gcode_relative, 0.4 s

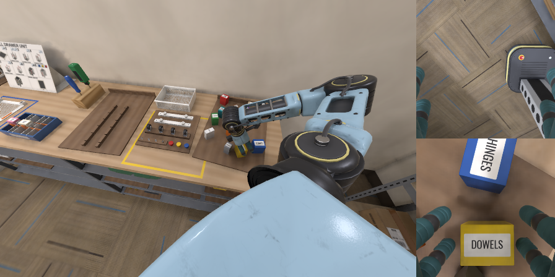R 274 -428 851, -20 -37 -91, -89 46 0, 64, tips 18 -40 131, 19 40 131, -19 40 131, -19 -40 131. L 377 426 1142, 0 0 -100, 0 -100 0, 112, tips 19 66 131, 19 -66 131, -19 -66 131, -19 66 131. Base. Head -41 53. Camera 108 -49 1400, 45 -40 -80, -66 -75 0

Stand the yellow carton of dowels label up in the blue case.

T1 G91 G1 X0.0 Y0.0 Z0.0 A0.0 B0.0 C0.0 S49.8
T1 M100 (thumb) 0.0 8.8 0.1
T1 M100 (index) 0.0 -8.0 0.0
T1 M100 (middle) 0.0 -8.7 0.1
T1 M100 (ring) 0.0 8.2 0.2
